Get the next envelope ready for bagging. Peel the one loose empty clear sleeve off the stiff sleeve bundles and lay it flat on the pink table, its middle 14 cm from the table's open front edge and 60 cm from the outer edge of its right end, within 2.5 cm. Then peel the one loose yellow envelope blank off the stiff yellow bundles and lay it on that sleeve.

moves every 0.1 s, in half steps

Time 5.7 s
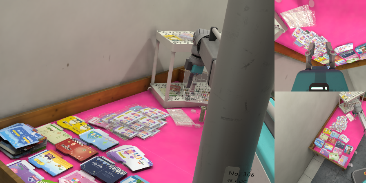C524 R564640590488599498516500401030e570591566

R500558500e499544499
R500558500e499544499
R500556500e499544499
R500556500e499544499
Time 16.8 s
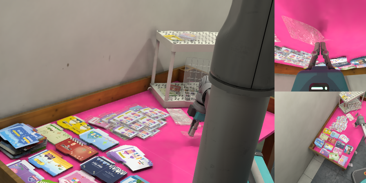C524 R568675564479598497516500401001e577627538

R508498421498500504500
R505498438
R502500462
R502500484
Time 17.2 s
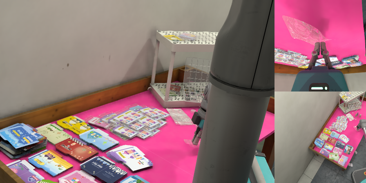C524 R569674548477597496516500401001e579627524

hold
hold
hold
hold
R500510500e501510499
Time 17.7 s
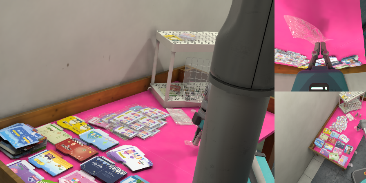C524 R569674548477597496516500401001e579627524

R500526500e501526499
R500538500e501540499
R500540500e501540499
R500530500e501530499
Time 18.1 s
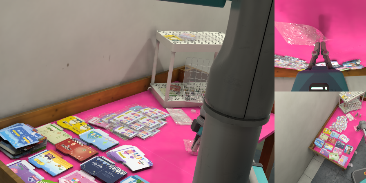C524 R569682548477597496516500401001e579634524

hold
hold
hold
hold
hold
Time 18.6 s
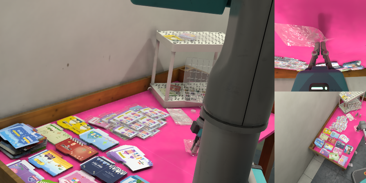C524 R569683548477597496516500401001e579635524

R500504500
R500506500
R500506500
R500506500
